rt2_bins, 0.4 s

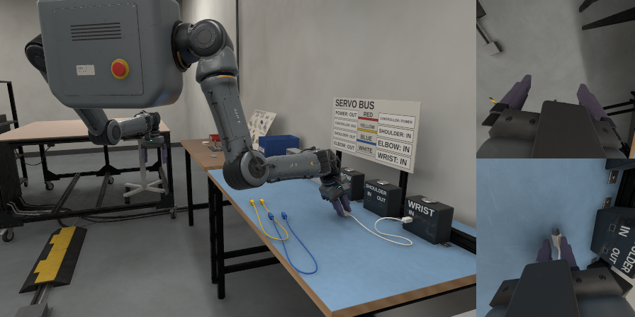R 306 -639 823, 19 -38 -91, 55 -72 42, 21. L 611 238 901, 0 0 -100, 0 -100 0, 94. Base. Camera -800 -500 1263, 95 21 -23, 21 -98 -1

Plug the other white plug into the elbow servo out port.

0 131 124 128 128 129 128 207 128 128 128 128 128 128 0 128 128 128
